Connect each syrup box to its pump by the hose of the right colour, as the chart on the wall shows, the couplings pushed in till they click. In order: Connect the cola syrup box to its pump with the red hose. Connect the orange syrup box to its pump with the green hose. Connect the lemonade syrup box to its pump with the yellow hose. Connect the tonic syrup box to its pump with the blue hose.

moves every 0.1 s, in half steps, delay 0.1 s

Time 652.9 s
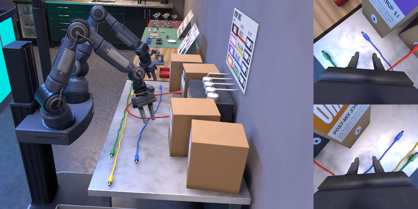C527 R500671534529590469426501433041e423568548 L501670673529591531573500432040e423569658

R432506439500536500500 L442502545500464500500
R433506441498538501500e480490488 L440504543500466500500
R434506442498536501500e484490487 L437506541500466500500
R433508441500536500500e486492491 L437510541501464502500
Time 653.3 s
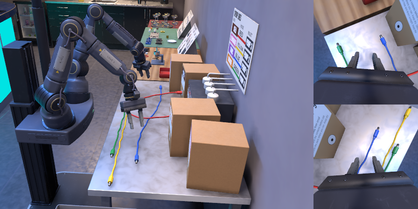C527 R484672520518590461409501459041e416565545 L487672684519591538590499457040e417566660

R434510442500536500500 L437512542503464501500
R434512442501538502500 L437516542502466499500
R435514444501538502500 L439516542500466500500
R443514450500532500500 L446514537500470500500
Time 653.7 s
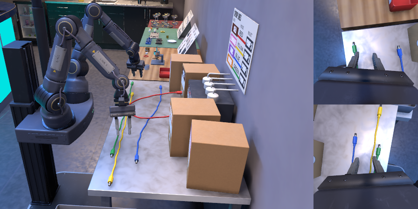C527 R471674510508591459402501481041e414564544 L476675692510590542598500478040e415566661

R452512457498526501500 L452512532500474500500
R462508470498520501500 L464508523500480500500
R473506481500514500500 L478504515500486500500
R485502489 L488500507
